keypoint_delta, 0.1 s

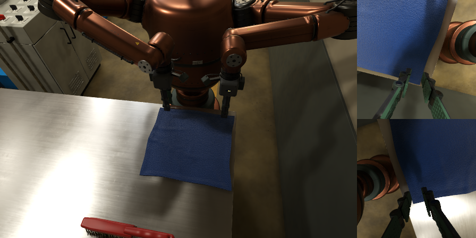R -85 694 635, 0 100 0, -19 0 -98, 28. L 142 695 588, 0 100 0, 18 0 98, 28. Camera 759, -5 78 62, 100 6 0

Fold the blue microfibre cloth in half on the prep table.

R501513502499501499500501499 L500513502500500500501500500
